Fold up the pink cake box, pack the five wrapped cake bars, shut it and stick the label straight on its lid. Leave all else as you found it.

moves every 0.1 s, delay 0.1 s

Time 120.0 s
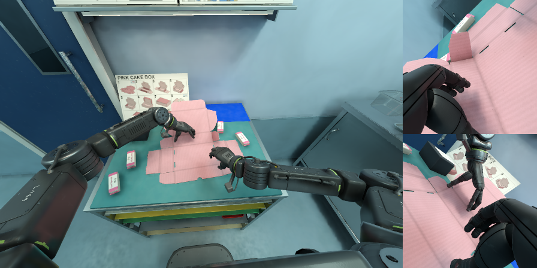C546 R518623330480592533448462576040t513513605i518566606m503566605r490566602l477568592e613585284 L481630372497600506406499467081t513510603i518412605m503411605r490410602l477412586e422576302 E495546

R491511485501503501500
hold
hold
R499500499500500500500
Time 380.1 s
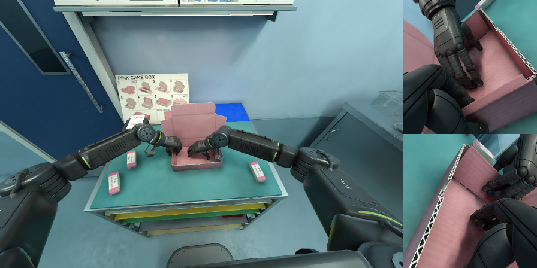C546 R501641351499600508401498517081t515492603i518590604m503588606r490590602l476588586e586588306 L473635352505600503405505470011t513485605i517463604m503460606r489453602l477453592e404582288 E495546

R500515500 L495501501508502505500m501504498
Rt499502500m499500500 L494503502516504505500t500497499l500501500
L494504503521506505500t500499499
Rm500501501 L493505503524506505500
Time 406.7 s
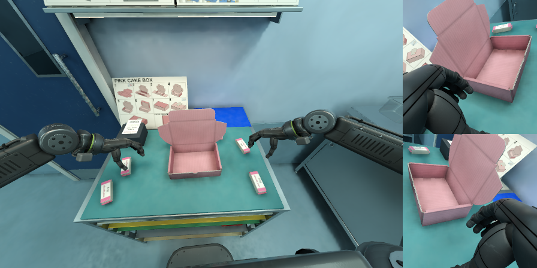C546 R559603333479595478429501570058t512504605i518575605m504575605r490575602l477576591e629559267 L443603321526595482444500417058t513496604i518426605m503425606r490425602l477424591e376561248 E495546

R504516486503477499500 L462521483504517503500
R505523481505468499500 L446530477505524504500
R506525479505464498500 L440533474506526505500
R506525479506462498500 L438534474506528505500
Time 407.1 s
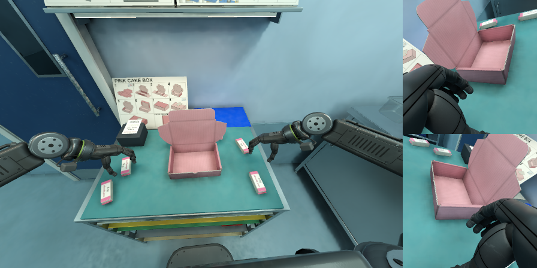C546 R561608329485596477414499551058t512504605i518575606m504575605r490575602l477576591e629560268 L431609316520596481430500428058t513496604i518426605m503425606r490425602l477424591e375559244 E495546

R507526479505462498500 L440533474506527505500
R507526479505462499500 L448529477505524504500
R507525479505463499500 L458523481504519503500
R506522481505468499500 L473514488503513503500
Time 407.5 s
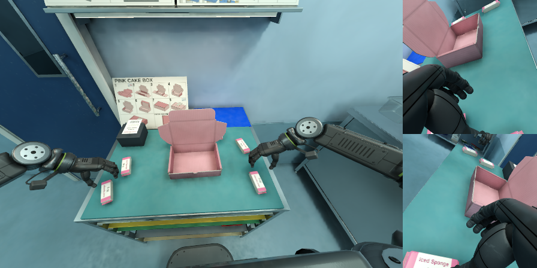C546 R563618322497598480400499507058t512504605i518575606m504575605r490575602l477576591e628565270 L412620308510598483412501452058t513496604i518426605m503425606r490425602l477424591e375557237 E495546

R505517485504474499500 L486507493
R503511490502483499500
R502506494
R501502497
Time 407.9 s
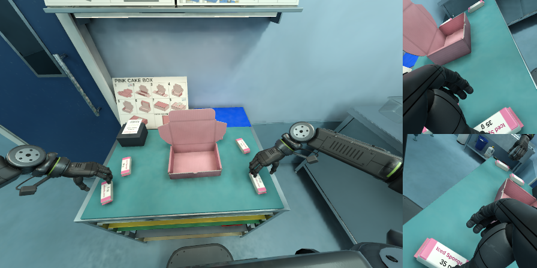C546 R565622319502599483401500484058t512504605i518575606m504575605r490575602l477576591e627567272 L408622307507599484409500458058t513496604i518426605m503425606r490425602l477424591e375557237 E495546

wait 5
L500499498
hold
hold
hold
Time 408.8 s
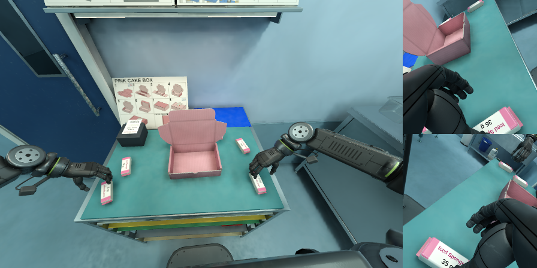C546 R565622318503598483401500483058t512504605i518575606m504575605r490575602l477576591e627567272 L408622307507599484409500458058t513496604i518426605m503425606r490425602l477424591e375557237 E495546

L501499499
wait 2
L500520498
L500539497
L499549497
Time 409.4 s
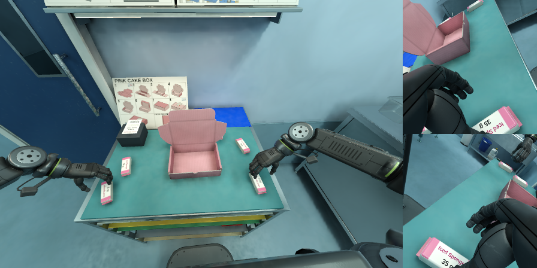C546 R565622318503598483401500483058t512504605i518575606m504575605r490575602l477576591e626567272 L408625307507599484409500458058t513496604i518426605m503425606r490425602l477424591e374557237 E495546

L499545497t500496500i500503500m500503500r500503500l500505501
L500532498t500494500i500505500m500505500r500505500
L501521498r500505500
Li500501500m500501500
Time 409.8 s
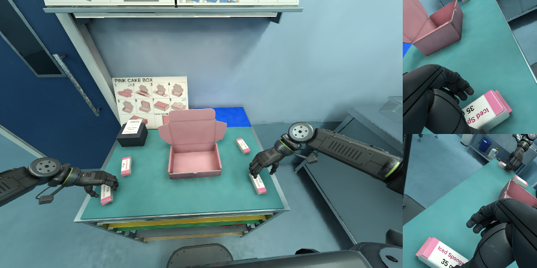C546 R565622318503598483401500483058t512504605i518575606m504575605r490575602l477576591e627567272 L408639306507598484409500458049t513491604i518430605m503429606r490429602l477429592e375563240 E495546

Lt500493500i500503500m500502500
Lt500498500i500501500r500501500
Lt500493500i500504500m500503500r500506500l500505500
Lt499497500i500504500m500505500r500505500l500504500
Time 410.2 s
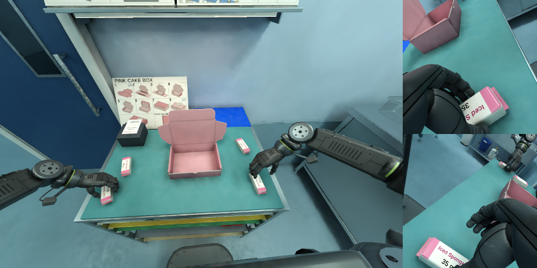C546 R565622318503598483401500483058t512504605i518575606m504575605r490575602l477576591e627567272 L408640306507598484409500458043t513487604i518432605m504431606r490432602l477430592e375563241 E495546

Lt499496500i500505500m500505500r500505500l500504500
Lt500497500i500505500m500506500r500505500l500504500
Lt500496500i500505500m500506500r500505500l500504500
Lt500501500i500503500m500506500r500505500l500504500
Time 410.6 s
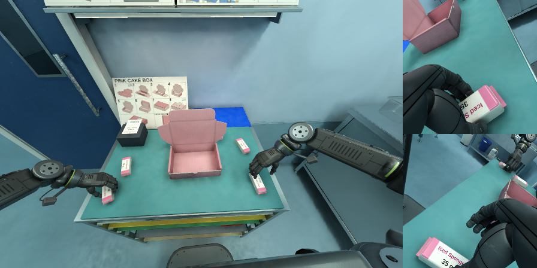C546 R565622318503598483401500483058t512504605i518575606m504575605r490575602l477576591e627567272 L408640306507599484409500458034t513484605i518437605m504437606r490438602l477435592e375563241 E495546

Lt500499500i500501500m500501500r500505500l500506500
Lt500492498i500503499m500501499r500501500
L500500499t501484497i500506499m500501499r500501500
Lt501482496i500507498m500503498r500502499
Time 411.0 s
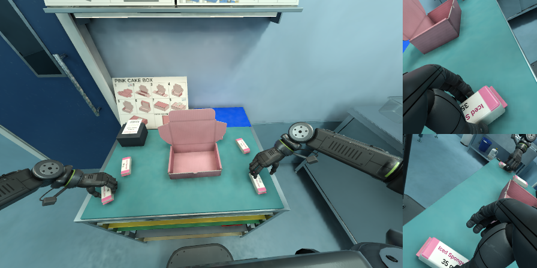C546 R565622318503598483401500483058t512504605i518575606m504575605r490575602l477576591e627567272 L408640306507599484409500458032t513483604i518438605m503439605r489440603l477441592e375563241 E495546

Lt500484497i500508499
Li500509499m500504499l500501500
hold
Li500509498r500502500
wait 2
L505473502500498500500
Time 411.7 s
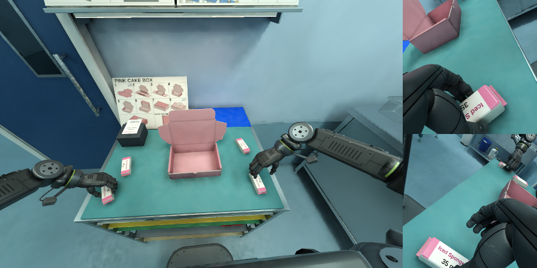C546 R565622318503598483401500483058t512504605i518575606m504575605r490575602l477576591e626567272 L408640306507599484409500458031t513483605i518439605m503439605r489440603l477441592e375563241 E495546

L512448506500494500500
L527435514501488499500
L542438520501481499500
L557455528502474499500
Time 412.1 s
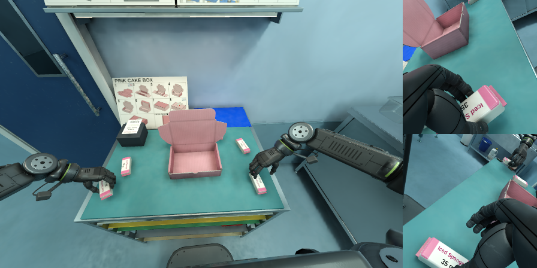C546 R565622318503598483401500483058t512504605i518575606m504575605r490575602l477576591e627567272 L413626309508599485413500451031t513483605i518439605m503439605r489440603l477441592e375558238 E495546

L567472534502470498500t499484496r501503499l501501500
L574485538502467498500e505518534
L578492539503466497500
L580495539504465497500
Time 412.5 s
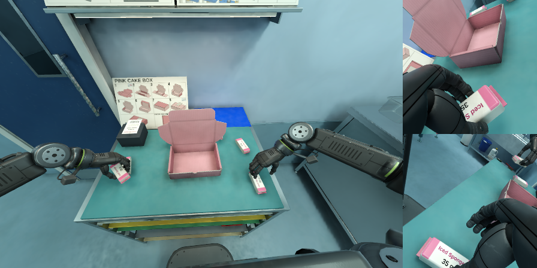C546 R565622318503598483401500483058t512504605i518575606m504575605r490575602l477576591e626567272 L430618318511599489430500429031t513483605i518439605m503439605r490440602l477442592e375561243 E495546

L580496540504465497500
L580495540505465497500
L580496541505464498500
L579500541505464498500
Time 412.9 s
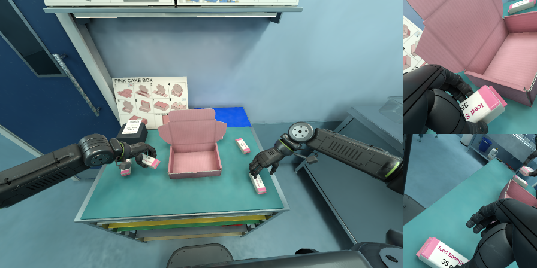C546 R565622318503598483401500483058t512504605i518575606m504575605r490575602l477576591e626567272 L454617331516599496460503408031t513483605i518439605m503439605r490440602l477442592e382571262 E495546

L577508539505465498500e572540572
L565528532504471498500e568534555
L549547523503478499500e557532534
L530554513502486500500e539529514
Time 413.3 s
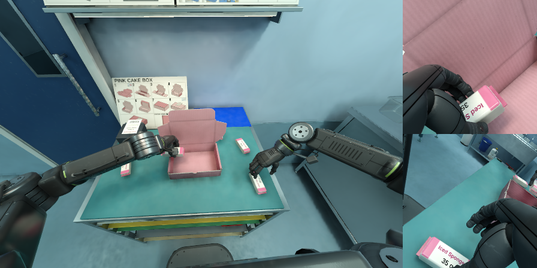C546 R565622318503598483401500483058t512504605i518575606m504575605r490575602l477576591e626567271 L480621345518598507500507400031t513483605i518439605m503439605r490440602l477442592e405587286 E495546

L515550504e524524502
L505539500t498484496r500501500l499501500
L500529498
L499519499
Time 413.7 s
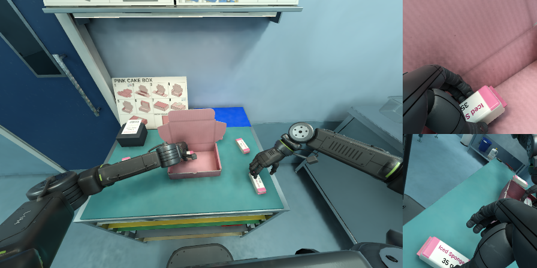C546 R565622318503598483401500483058t512504605i518575606m504575605r490575602l477576591e626567272 L485636348517598509509508401031t512483604i518439605m503439605r490440602l477442592e411593286 E495546

L499512499t500488498i500506499m500502500
Lt500496500i500502500m500501500r500501500
Lt500501500i500499500m500499500r500499500l500499500
Lt500501500i500499500m500499500
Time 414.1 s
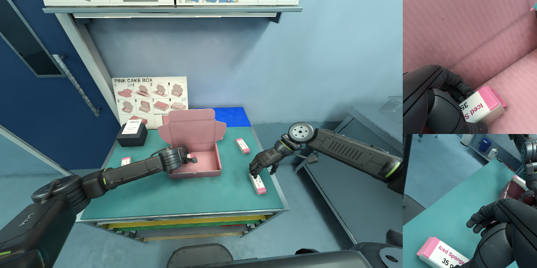C546 R565622318503598483401500483058t512504605i518575606m504575605r490575602l477576591e626567272 L485639348517598510509508401033t512484605i518438605m503439605r490440602l476441592e412594286 E495546

Lt500502500i500498500m500498500r500498500l500498500
Lt500502500i500498500m500497500r500497500l500497500
Lt500506500i500495500m500494500r500492500l500493500
Lt500505500l500490500
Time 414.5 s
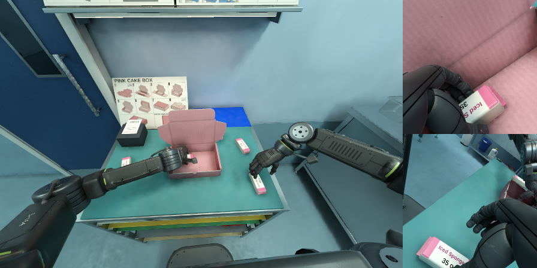C546 R565622318503598483401500483058t512504605i518575606m504575605r490575602l477576591e626567272 L485640348517598510509508401038t512486605i518436605m503436605r490437603l477438592e412595286 E495546

Lt500503500
hold
hold
hold
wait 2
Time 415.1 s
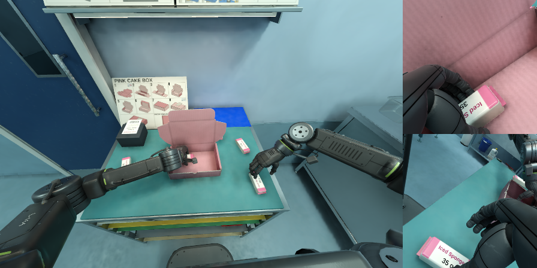C546 R565622318503598483401500483058t512504605i518575606m504575605r490575602l477576591e626567272 L485640348517598510509508401046t512490605i518432605m503432605r490431602l477429592e412595286 E495546

hold
hold
hold
L498499498
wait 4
L495474498501502500500
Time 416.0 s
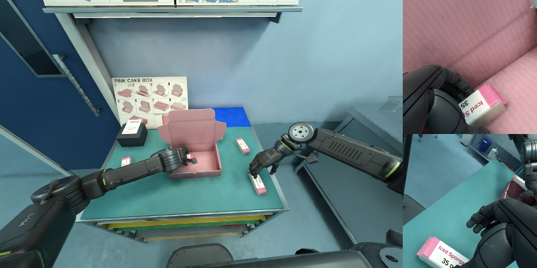C546 R565622318503598483401500483058t512504605i518575606m504575605r490575602l477576591e626567272 L485640348517598510509508401046t512490605i518432605m503432605r490431602l477429592e411594286 E495546

L489449496501505501500e482475505
L474434491501512502500e465461498
L459436484500519503500
L442450478500526504500
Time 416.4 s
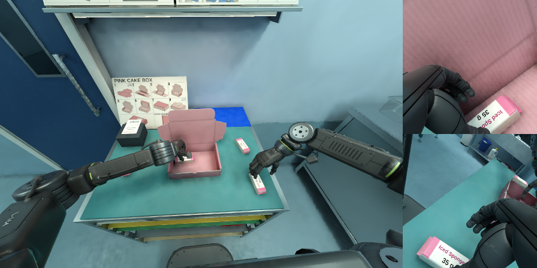C546 R565622318503598483401500483058t512504605i518575606m504575605r490575602l477576591e626567271 L478623346516598509498509400046t512490605i518432605m503432605r490431602l477429592e402585285 E495546

L430465474500531505500t500502500i500498500m500498500r500498500l500498500
L423480473500535505500t500506500i500494500m500494500r500494500l500494499
L422490475500537505500i500494500
L424497480501538505500
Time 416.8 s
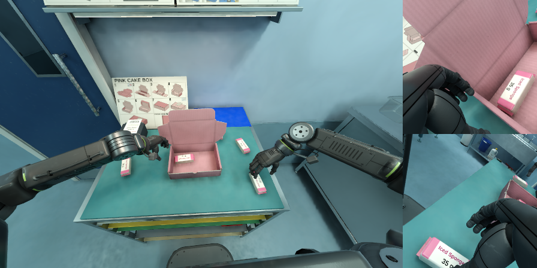C546 R565622318503598483401500484058t512504605i518575606m504575605r490575602l477576591e627567272 L460615339512599504468508406053t512494605i518428605m503428606r490427603l477425592e388574273 E495546

L427501486501538505500
L432505493502538505500
L436509498502538505500
L440512502502539505500
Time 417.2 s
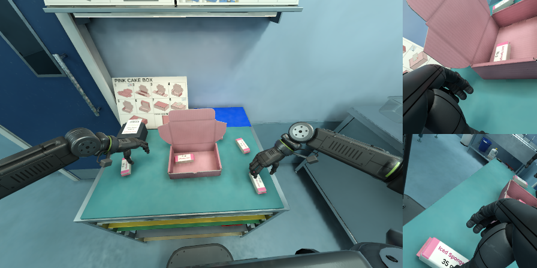C546 R565622318503598483401500484058t512504605i518575606m504575605r490575602l477576591e626567272 L437616334506600500432504427058t512496605i518426605m503426605r490425602l477423591e379565257 E495546

L445513504502538504500
L455512504501534504500
L465510503501527503500
L478506502501517502500
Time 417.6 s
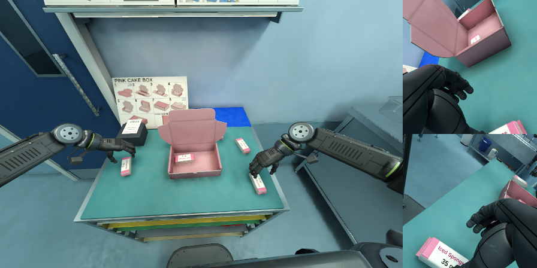C546 R565622318503598483401500483058t512504605i518575606m504575605r490575602l477576591e627567272 L419621335502600500407501462058t512496605i518426605m503426605r490425602l477423591e379566258 E495546

hold
hold
L499500499500501501500
hold
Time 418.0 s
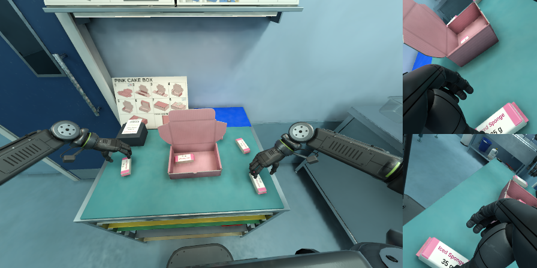C546 R565622318503598483401500483058t512504605i518575606m504575605r490575602l477576591e627567272 L416622336501600500405501470058t512496605i518426605m503426605r490425602l477423591e380567260 E495546

hold
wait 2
R500520496
R501539493500501500500
R501548493
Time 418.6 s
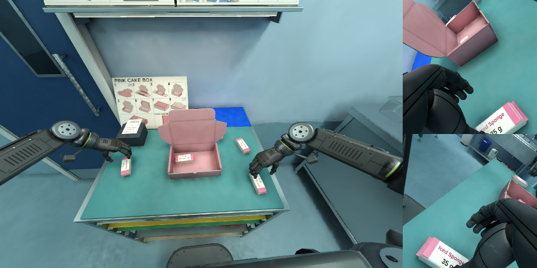C546 R565625318503598483401500484058t512504605i518575606m504575605r490575602l477576591e626569272 L416622336500600500405500470058t512496605i518426605m503426605r490425602l477423591e380567260 E495546

R501544495t500502500i500498500m500497500r500498500l499497500e496511503
R501532497t500504500i500496500m500495500r500495500l499495500e496508504
R500521498i500496500m500495500
Rt500504500i500496500r500496500l500498499
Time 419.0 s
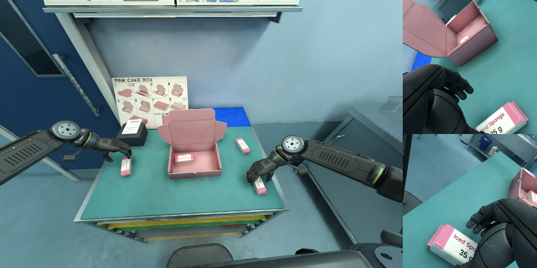C546 R565638317503598482401500484053t512506605i518572605m504571605r490572602l477571592e625572273 L416622336500600500405500470058t512496605i518426605m503426605r490425602l477423591e380567260 E495546

Rt500502500i500499500m500499500
Rt500507500i500497500m500498500
Rt500503500i500496500m500496500r500497500l500497500
Rt500504500i500495500m500495500r500495500l500494500
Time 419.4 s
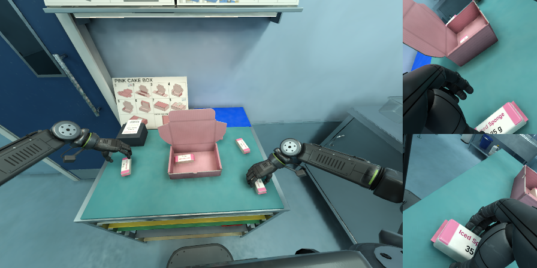C546 R565640316503598483401500484045t513511605i518569606m504569605r490569602l477570591e625572273 L416622336500600500405500470058t512496605i518426605m503426605r490425602l477423591e380567260 E495546

Rt500504500i500495500m500495500r500495500l500494500
Rt500504500i500495500m500495500r500495500l500494500
Rt500504500i500494500m500495500r500495500l500494500
Rt500504500i500494500m500495500r500495500l500495500
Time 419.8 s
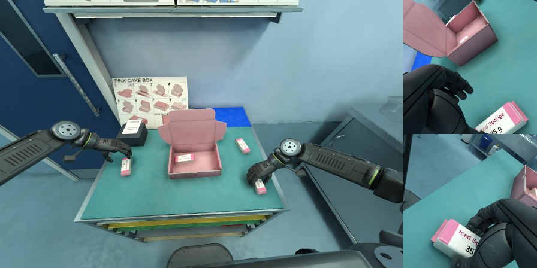C546 R565640316503598483401500484035t513515605i518563606m504562605r490563602l477563591e625572273 L416622336500600500405500470058t512496605i518426605m503426605r490425602l477423591e380567260 E495546

Rt500501500i500499500m500499500r500494500l500496500
Rt500508498i500497499
R500500499t501514497i500495499m500499499r500498499
Rt501517496i500493498m500497498r500498499
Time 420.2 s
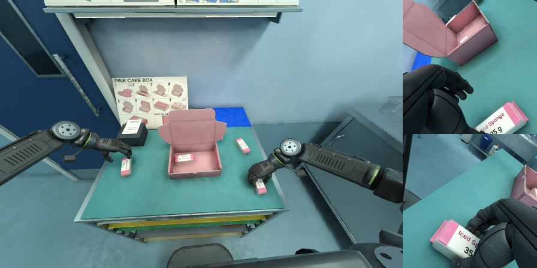C546 R565640316503598483401500484033t513515605i518561605m504561606r490559603l477559592e625572273 L416622336500600500405500470058t512496605i518426605m503426605r490425602l477423591e380567260 E495546

hold
Rt499516497i500491498m500495499
hold
hold
